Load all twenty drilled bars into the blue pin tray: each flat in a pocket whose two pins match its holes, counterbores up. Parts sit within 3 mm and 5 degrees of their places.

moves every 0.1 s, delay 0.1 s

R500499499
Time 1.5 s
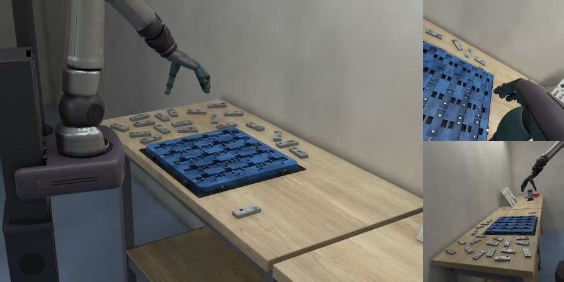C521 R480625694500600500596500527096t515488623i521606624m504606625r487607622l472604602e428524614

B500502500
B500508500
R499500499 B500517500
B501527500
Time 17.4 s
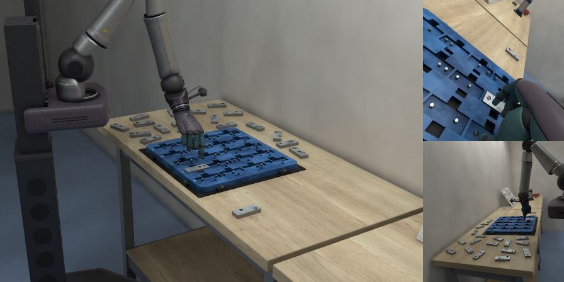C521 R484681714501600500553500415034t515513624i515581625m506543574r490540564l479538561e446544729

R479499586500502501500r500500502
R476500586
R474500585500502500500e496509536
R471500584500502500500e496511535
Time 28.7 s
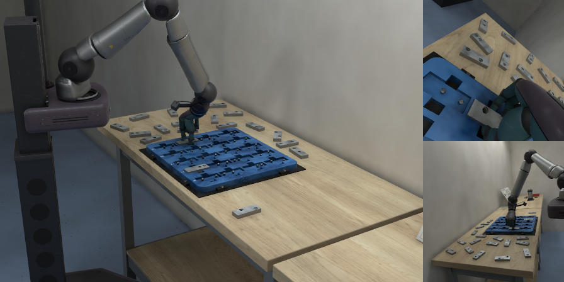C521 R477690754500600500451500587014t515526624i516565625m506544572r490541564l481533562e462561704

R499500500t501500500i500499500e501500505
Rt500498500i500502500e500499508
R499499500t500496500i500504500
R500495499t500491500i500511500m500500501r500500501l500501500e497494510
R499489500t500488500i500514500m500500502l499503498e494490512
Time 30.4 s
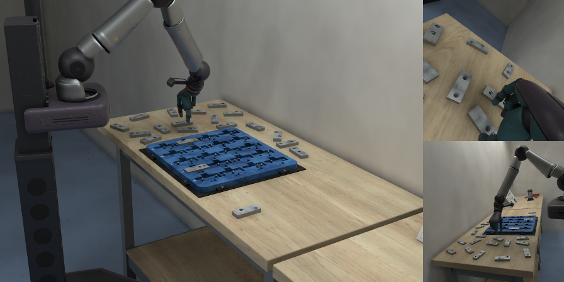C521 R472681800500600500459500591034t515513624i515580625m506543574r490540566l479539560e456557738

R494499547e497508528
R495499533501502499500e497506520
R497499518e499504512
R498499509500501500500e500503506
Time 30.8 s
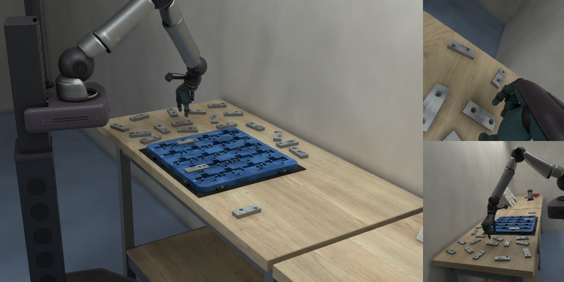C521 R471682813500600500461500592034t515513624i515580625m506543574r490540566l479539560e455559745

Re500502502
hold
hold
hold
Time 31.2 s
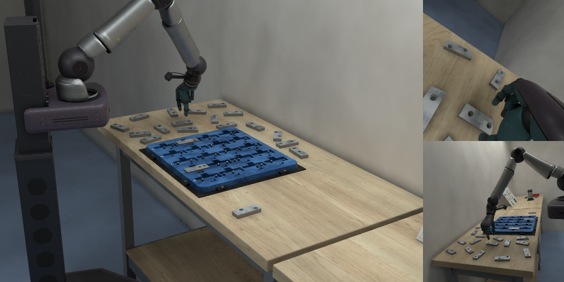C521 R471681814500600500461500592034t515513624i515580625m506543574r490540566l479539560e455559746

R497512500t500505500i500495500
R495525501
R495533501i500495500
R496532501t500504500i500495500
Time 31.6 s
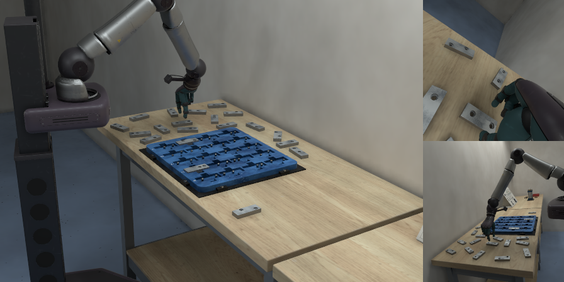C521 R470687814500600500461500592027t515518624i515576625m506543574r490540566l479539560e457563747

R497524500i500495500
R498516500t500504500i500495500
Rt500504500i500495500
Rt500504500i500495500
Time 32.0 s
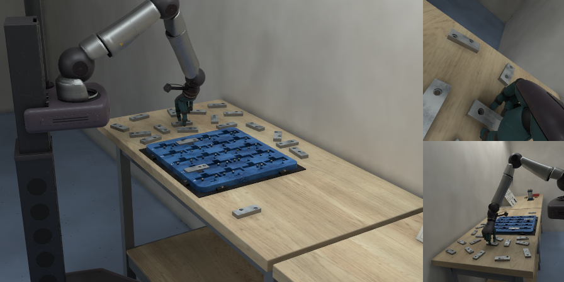C521 R469693815500600500461500592021t515521624i515570625m507543574r490540566l479539560e460567748

Rt500504500i500495500
Rt500504500i500495500
Rt500501500i499500500
Rt501516496i502484495m500500499r500500499l500500499
Rt503532488i506469486m500500497r500500497l500500497
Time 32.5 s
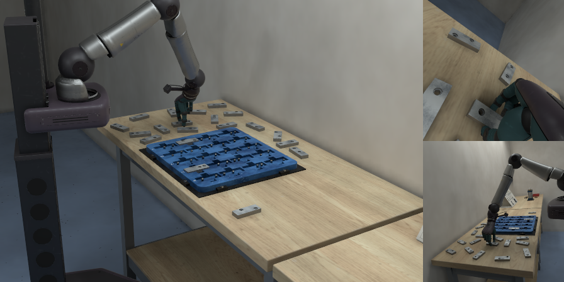C521 R469694815500600500461500592016t515524625i515567626m507543574r490540566l479539560e460568748

Rt505543479i509458477l501500497
Rm500500497r500500497
Rt505542479m500500497r500500497l501501497
R499499498i509458477m500500497
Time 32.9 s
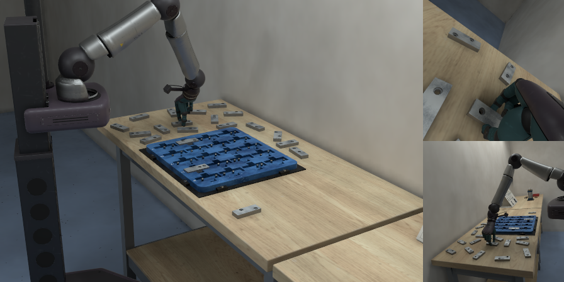C521 R469694815500600500461500592012t516528624i515566625m507544571r490540562l479539557e460568748

Rt504540480m500500497r500500497l500500498
Ri509457476m500500497r500501497l500500498
hold
Rm500500497r500501498l500501498
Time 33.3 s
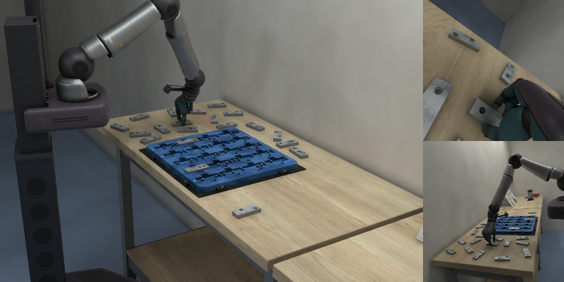C521 R469694814500600500461500592012t516529624i515567625m507544567r490540559l479540554e460568748

R500498499
hold
Rm500501498r499501499l500501499
R499499499l502498504
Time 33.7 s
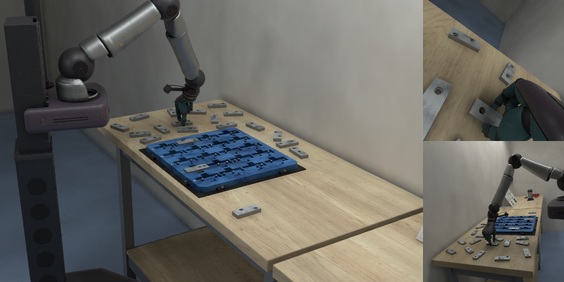C521 R469694814500600500461500592012t516529623i515567625m507544564r490541557l479541552e460568748

hold
Rl502498504
Rl502498504
Rl502498504
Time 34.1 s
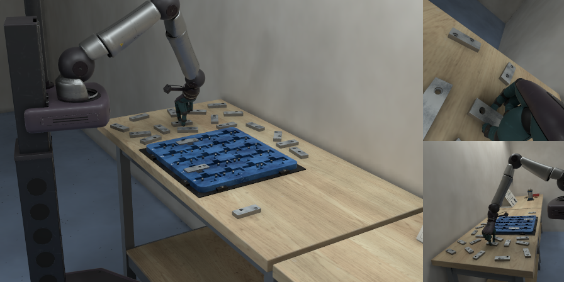C521 R469694814500600500461500592012t516529623i515567625m507545563r490542557l480538556e460568748

Rl502498504
hold
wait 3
R500493499
R501486498
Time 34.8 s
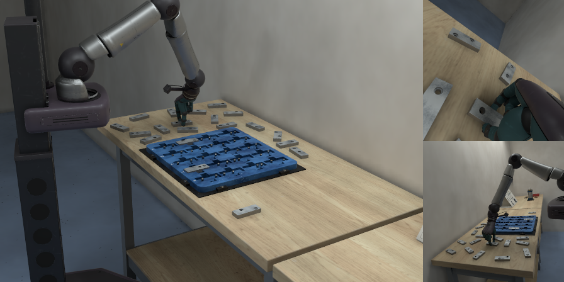C521 R469694814500600500461500592012t516529623i515567625m507545563r490542557l481536560e460568748

R505476493
R512469485500499500500e492479487
R524468474500498500500
R536472462500498500500
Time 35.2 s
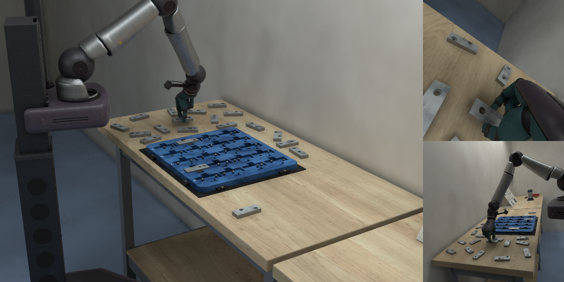C521 R471687812500600500461500592012t516529623i515567625m507545563r490542557l481536560e458562745

R546481452500497500500
R553489446500496500500
R556495442500496500500
R558498440500496500500e514514483
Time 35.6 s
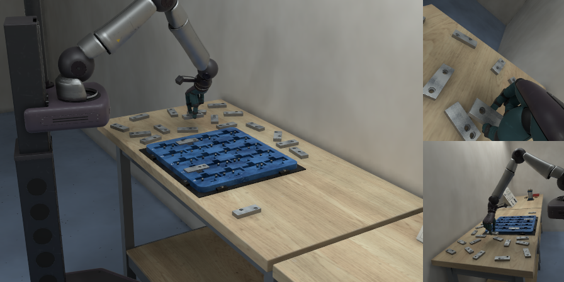C521 R485681799500600500458500591012t516529623i515567625m507545563r490542557l481536560e460561738

R558499439500496500500e516517482
R558499439500496500500e516520486
R558499439500495500500e518525489
R558499440500495500500e519529488
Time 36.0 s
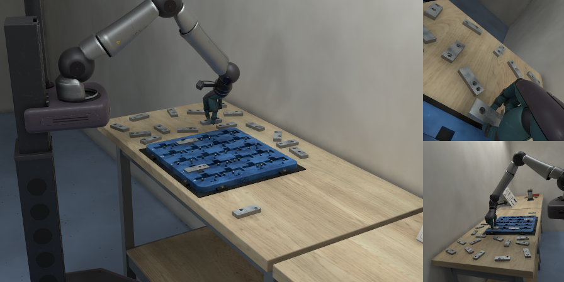C521 R503681781500600500454500589012t516529623i515567625m507545563r490542557l481536560e464566733

R553501444500496500500e519532489
R546503451500496500500e518533492
R535508462e515532496
R525511473e513528497
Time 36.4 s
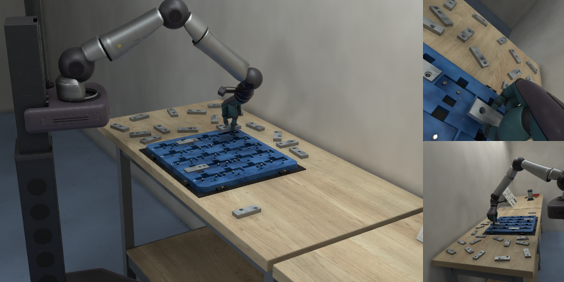C521 R519682764500600501450499587012t516529623i515567625m507545563r490542557l481536560e470576730

R514510484e509520498
Re506512497
hold
hold
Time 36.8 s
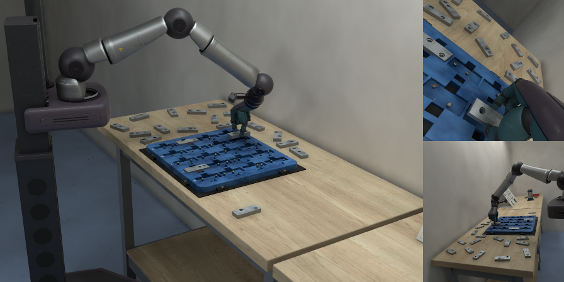C521 R524685759500600501449499586012t516529623i515567625m507545563r490542557l481536560e472580729

hold
R500502499499499499500
R501505499
R500507499
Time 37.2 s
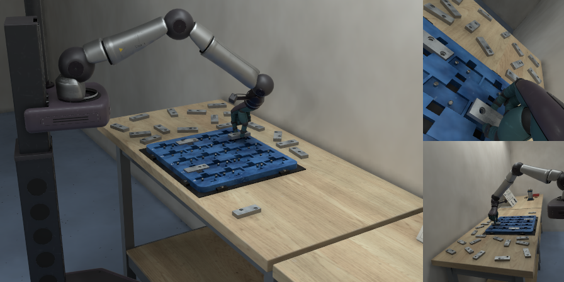C521 R525685759500600500448500586012t516529623i515567625m507545563r490542557l481536560e472581729

R500506499500499500500
R499506500
R499506500
R499507500
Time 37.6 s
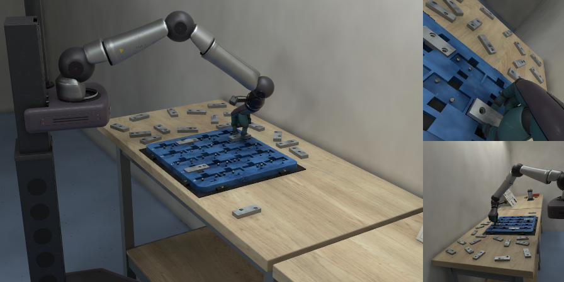C521 R525687759500600500448500585012t516529623i515567625m507545563r490542557l481536560e473582729

R499507499
R499506499
hold
hold
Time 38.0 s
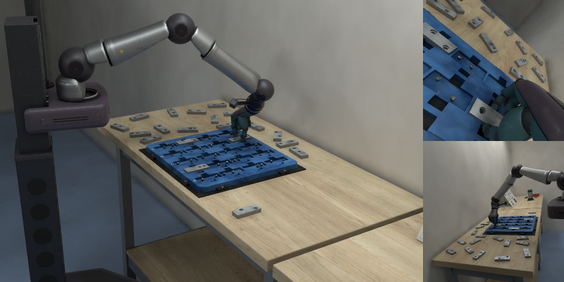C521 R525690759500600500448500585012t516529623i515567625m507545563r490542557l481536560e473584730

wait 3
Rt502521493i504476492l500499501
R499500499t500499500i500499500l500501500
Rt500498500i500502500l500501500
R500499499t500497500i500504500l501500500
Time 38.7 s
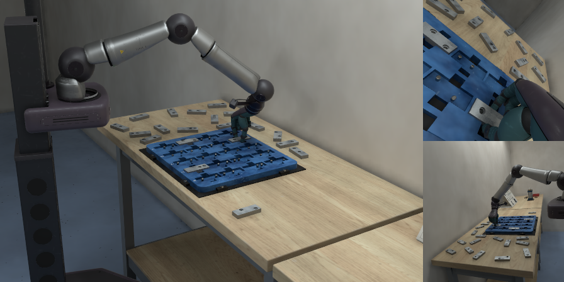C521 R525690759500600500448500585015t516527624i515568625m507545563r490542557l480536560e473584730

R500494499t500489500i500510500m500499503r500500502l500501500
R499489501t500485500i501515500m500499506r500499504
R497481509501501499500t499488500i500510500r500499503
R495477519501502499500t499490501i500505500m499500506r500499506l500501500
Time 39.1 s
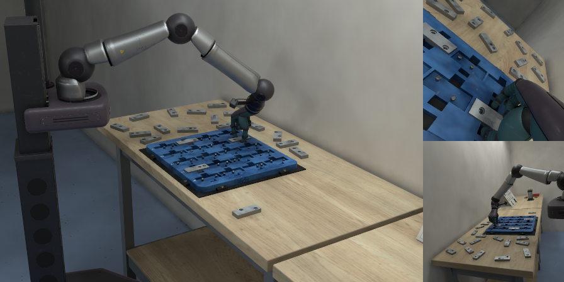C521 R525688759500600500448500585027t516518624i515578625m507544567r490541559l479537560e473583730

R492478538502504498500m499500506l500501500
R489482554502505497500t500500501i500499500r500499505l500501500
R487488570502507496500t500502500r500500502l500501500e487485527
R485493580502508495500r500500502e487489531
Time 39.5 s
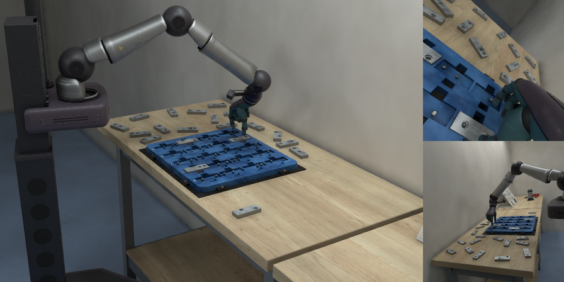C521 R523682771502600501451500587036t515511625i515581625m506543573r490540565l479538560e469577736

R484497586502508495500r500500501
R483498588503509495500l500501499
R483499589503509495500
R482499589503509494500e485504541
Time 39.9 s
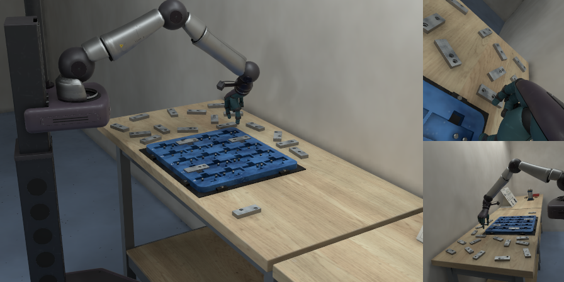C521 R519681797507600503459500591034t515513624i515581625m506544574r490540566l478539560e465575747

R483499590503509494500e483507542
R482499589503509494500e482511543
R483498589503509494500e480515545
R483498589502509494500e477520547
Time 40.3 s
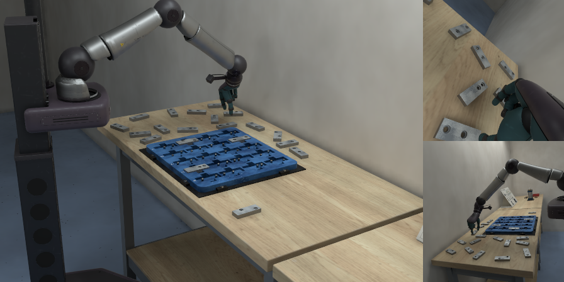C521 R515682821512599504467500594034t515513624i515581625m506544574r490540566l478539559e461577757

R483499590502509494500e475526549
R483499589502508494500e472532549
R484499582502508494500e473535546
R486498572502507494500
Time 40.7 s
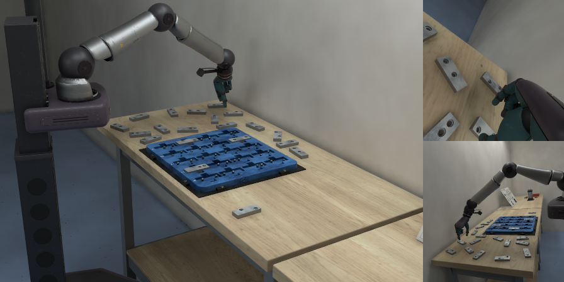C521 R509682852519598504477501597034t515513624i515581625m506544574r490540566l478539559e451586775

R489498555
R492498539501504496500
R495499522
hold
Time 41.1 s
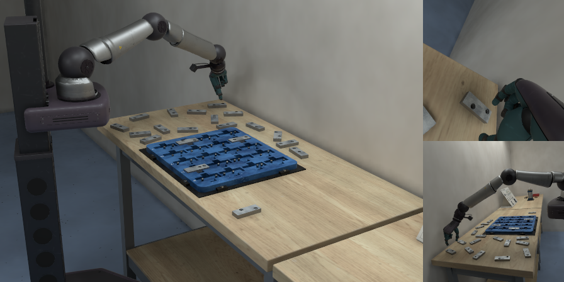C521 R507681869524597504482500598034t515513624i515581625m506544574r490540566l478539559e446594783

R498499503
hold
hold
hold
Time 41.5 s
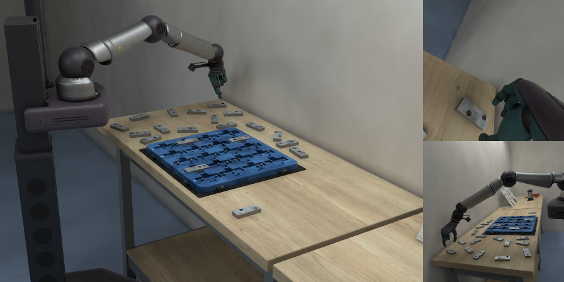C521 R506681871525597504483500599034t515513624i515581625m506544574r490540566l478539559e445595783

R497512502t500505500i500495500
R495524505
R494533505i500495500
R495532504t500504500i500495500
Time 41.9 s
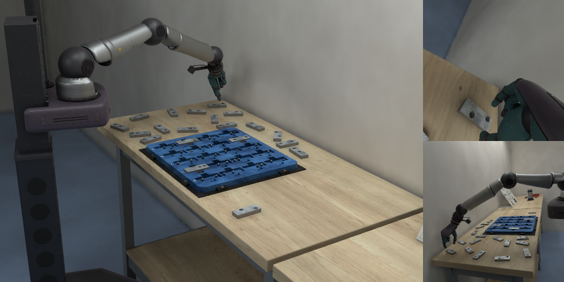C521 R505686872524597504483500599028t515517624i515577625m506544574r490540566l478539559e445597784

R497524502t500504500i500495500
R498515500t500504500i500495500
R499507499t500504500i500495500
Rt500504500i500495500
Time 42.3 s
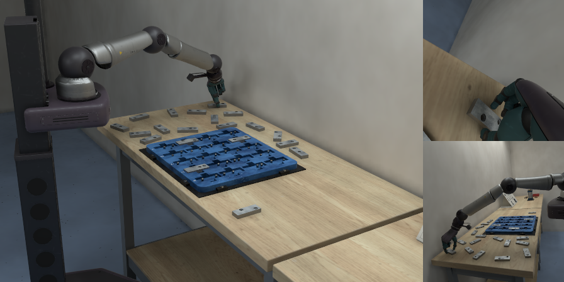C521 R505693873525597504483501599020t515522624i515571626m506543574r490540566l478539559e445605785

Rt500504500i500495500
Rt500504500i500495500
Rt500505500i500494500
Rt501507498i501492498
Rt502524492i504475491m500500498r500500497l501500498
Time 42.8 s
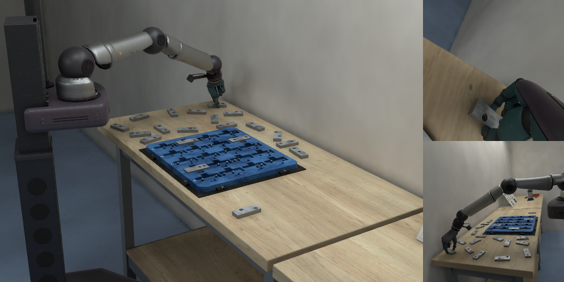C521 R505694873525597504483500599015t515525625i515567626m506543574r490540566l478539559e445605785

Rt504539482i507462480m500500497
Rt505543479i507459477l503497501
hold
R499499499l502497502
Ri508459476l502497503
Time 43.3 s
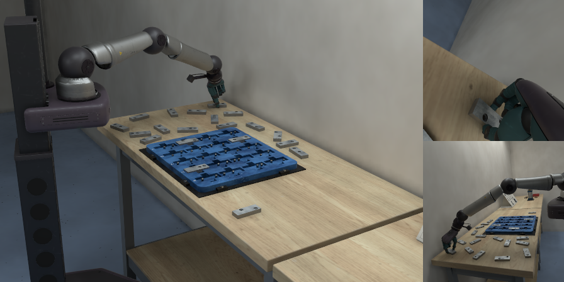C521 R505694873525597504483500599012t515528624i516566625m506544571r490540564l481536560e445606785

Ri508458476
Rt506540480
hold
hold
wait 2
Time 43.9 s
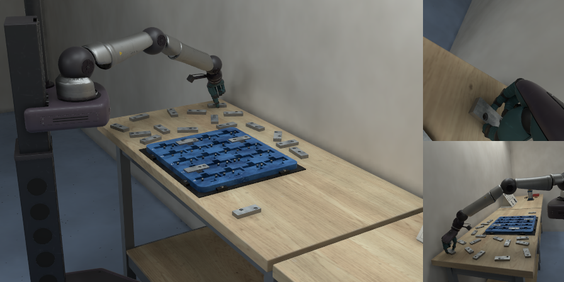C521 R505694873525597504483500599011t515529624i515566625m506544571r490540564l481534562e445606785

R499493498
R499486497
R501475490501499500500
R503468479501498500500e506460488
R507467462500497500500e512450479
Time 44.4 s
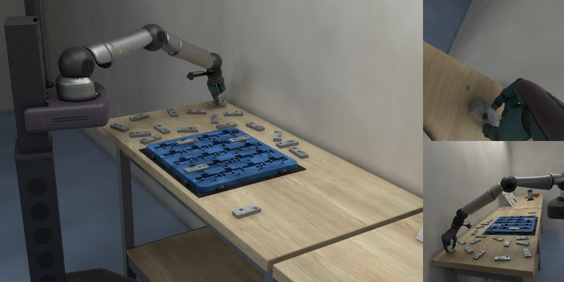C521 R505689871525597505483500598011t515529624i515566625m506544571r490540564l481534562e446599784

R510471447500496500500
R514480433500495500500
R515488423500494501500
R516495417500493501500
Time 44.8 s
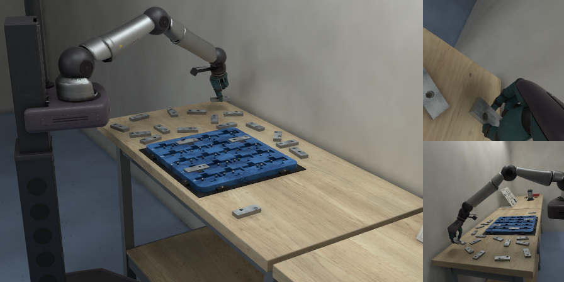C521 R509682857525597506479500598011t515529624i515566625m506544571r490540564l481534562e449586777

R517498415500493501500e527472449
R517499414500493500500e526477448
R518499415500493500500e523482448
R517499414499493500500e520485450
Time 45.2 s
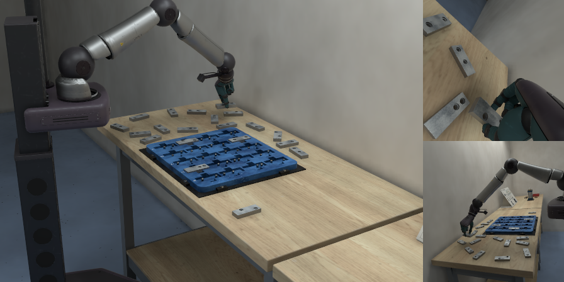C521 R515681828524597508471500596011t515529624i515566625m506544571r490540564l481534562e459574758

R517499415499493500500e518489451
R518498414500493500500
R518499414500493501500
R518499414500493501500
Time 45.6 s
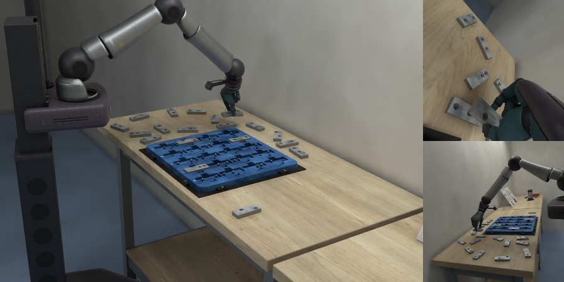C521 R520681802524597509464500593011t515529624i515566625m506544571r490540564l481534562e464571742

R518499414500493501500
R518499414500493500500e511503458
R518499414500493500500e511505457
R518500414500493500500e510508458
